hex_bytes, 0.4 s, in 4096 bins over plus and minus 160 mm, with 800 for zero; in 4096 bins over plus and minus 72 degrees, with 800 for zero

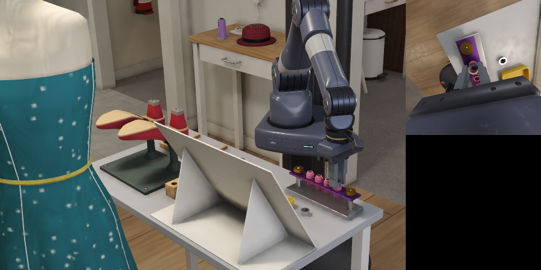R 311 781 1456, 0 100 -1, -78 0 -63, 23. Camera 1663, -2 40 92, 100 6 0

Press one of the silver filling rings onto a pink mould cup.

801815772800800800FFF
